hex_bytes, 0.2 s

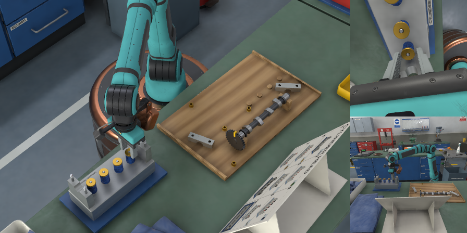R -173 1410 1056, 0 100 0, -70 0 71, 35. Camera 1533, -2 77 64, 100 2 0

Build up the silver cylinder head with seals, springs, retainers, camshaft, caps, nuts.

8037FE7F78008008009CC
